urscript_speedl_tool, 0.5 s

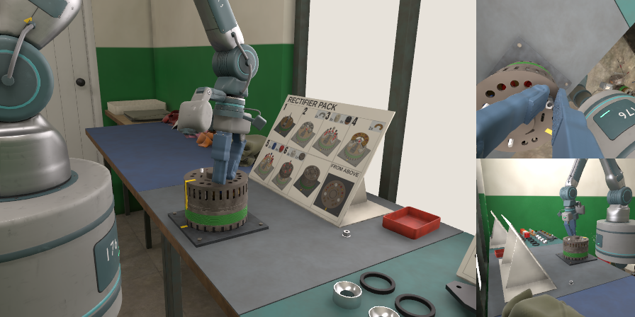R -38 265 780, -13 97 -18, -57 -22 -79, 12. Camera 399, 0 27 96, 100 0 0

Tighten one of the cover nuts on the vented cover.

speedl(in_tool([-0.001, 0.001, 0.000, -0.01, -0.07, 0.28]), a=5)
rq_move(230)
